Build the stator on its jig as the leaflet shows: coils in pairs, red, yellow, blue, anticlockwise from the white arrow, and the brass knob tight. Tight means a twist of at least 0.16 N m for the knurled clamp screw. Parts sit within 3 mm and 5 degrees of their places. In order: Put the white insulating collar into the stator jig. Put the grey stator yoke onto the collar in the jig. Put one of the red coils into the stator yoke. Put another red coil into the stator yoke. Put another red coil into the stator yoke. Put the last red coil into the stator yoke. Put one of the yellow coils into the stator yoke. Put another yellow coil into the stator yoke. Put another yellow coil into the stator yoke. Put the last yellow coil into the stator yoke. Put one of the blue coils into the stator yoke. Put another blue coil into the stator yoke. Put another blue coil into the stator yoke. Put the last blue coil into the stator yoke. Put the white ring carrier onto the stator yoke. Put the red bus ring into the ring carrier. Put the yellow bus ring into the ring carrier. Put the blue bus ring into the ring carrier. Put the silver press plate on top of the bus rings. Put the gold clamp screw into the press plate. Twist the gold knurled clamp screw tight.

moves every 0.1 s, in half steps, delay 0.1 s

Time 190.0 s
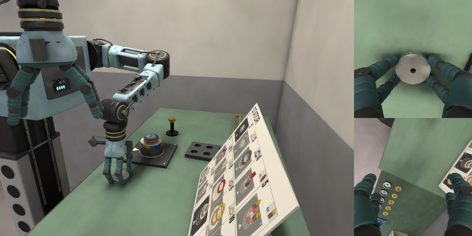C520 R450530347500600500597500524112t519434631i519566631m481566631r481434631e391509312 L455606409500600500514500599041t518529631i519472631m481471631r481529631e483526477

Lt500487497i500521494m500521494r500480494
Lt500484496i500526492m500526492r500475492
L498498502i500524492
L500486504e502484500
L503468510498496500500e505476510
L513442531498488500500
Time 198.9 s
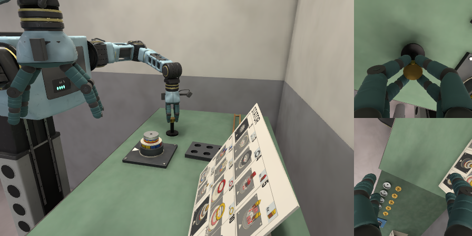C520 R450530347500600500597500524112t519434631i519566631m481566631r481434631e391509312 L497590499500600500512500401005t519511632i519489632m481487632r481514632e448519556

L498466500t500488495i500517491m500520491r500479492
L498434500
L496406500i500516492
L495396494500504500500t499489495i500518490m500518491r500482491
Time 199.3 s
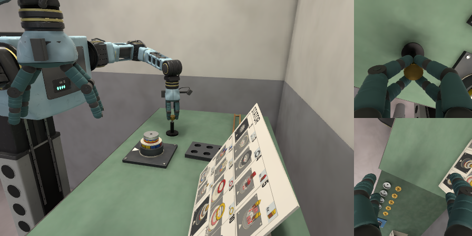C520 R450530347500600500597500524112t519434631i519566631m481566631r481434631e391509312 L497586499500600500512500401000t520508630i519492631m481490631r481511631e447519556

Re502500502 L490400479500510500500t499488494i500520488m500520489r500479489e508476495
L476420448500526502500t499487493i500522487m500522488r500477488
L463438411500542500500m500522488
L450460379502556502500
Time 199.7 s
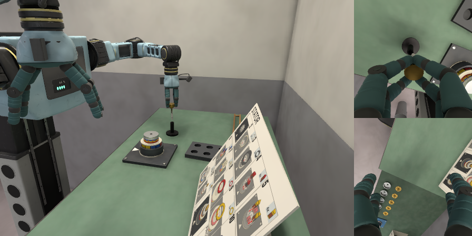C520 R449530347500600500597500524112t519434631i519566631m481566631r481434631e391509312 L496571496501600500507499400000t520506629i519494630m481491630r481511631e448516556

L442474357500566500500
L437484344500572500500
L433488340500574502500
L436494352498568502500e596466384
